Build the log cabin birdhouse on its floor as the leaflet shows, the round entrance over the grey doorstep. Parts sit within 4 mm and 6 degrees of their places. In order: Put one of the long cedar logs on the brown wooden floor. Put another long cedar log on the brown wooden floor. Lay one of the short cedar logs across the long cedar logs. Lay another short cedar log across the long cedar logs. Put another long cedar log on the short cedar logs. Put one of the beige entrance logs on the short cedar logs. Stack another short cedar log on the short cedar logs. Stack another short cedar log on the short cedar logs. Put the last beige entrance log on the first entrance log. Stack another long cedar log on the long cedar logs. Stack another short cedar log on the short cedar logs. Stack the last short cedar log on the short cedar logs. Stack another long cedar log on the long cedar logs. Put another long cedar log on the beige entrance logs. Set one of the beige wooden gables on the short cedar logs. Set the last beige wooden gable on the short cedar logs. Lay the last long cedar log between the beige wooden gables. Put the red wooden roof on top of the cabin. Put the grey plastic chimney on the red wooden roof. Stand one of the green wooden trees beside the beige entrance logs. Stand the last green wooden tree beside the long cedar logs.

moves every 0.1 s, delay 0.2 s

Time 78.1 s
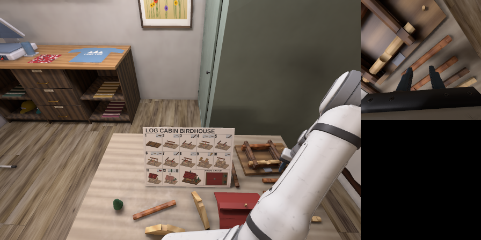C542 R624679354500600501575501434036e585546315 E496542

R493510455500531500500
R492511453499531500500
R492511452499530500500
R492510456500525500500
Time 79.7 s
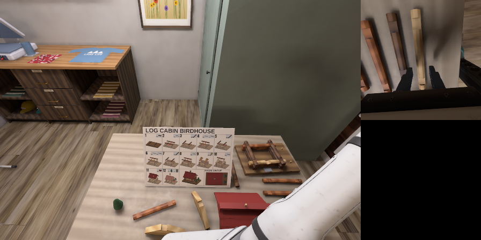C542 R617691313500600500495500400036e593543300 E496542

R500512500
R500508500500500500474
R500504500
hold
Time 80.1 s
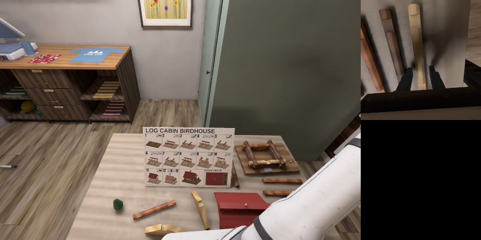C542 R616696313500600500494500400036e597547302 E496542

hold
hold
hold
R500498500
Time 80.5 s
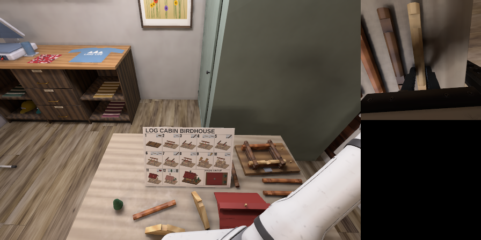C542 R616697313500600500494500400020e598548302 E496542

R500491500
R500483503
R497478517500499500500
R494477534500498500500
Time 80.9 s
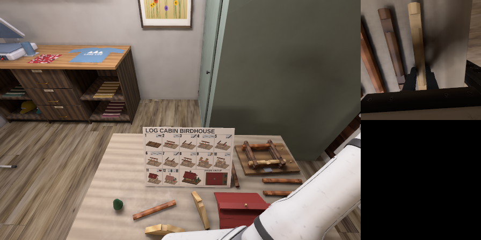C542 R616696313500600500494500400019e596547302 E496542

R491479551500497500500
R489482562500497501500
R488483566500497501500
R489483567501496500500
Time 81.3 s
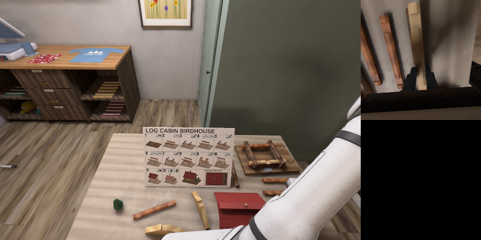C542 R615687326501600500496500400019e587541306 E496542

R490483565501496500500
R490485562501497500500
R491487556501498501500
R492489547500498501500
